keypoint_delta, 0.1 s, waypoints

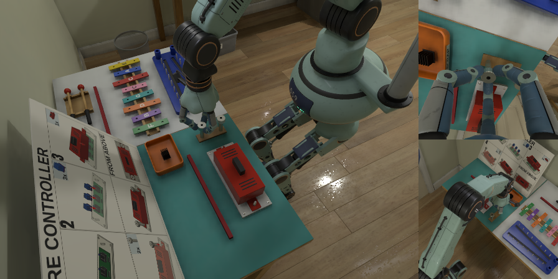R -30 558 461, 0 100 0, 98 0 20, 19, tips 0 -17 146, 15 9 146, -16 9 146. Camera 1420, -1 81 59, 100 1 0

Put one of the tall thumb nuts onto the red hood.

R500494500515500501486500496t500512494i485491491m515492491
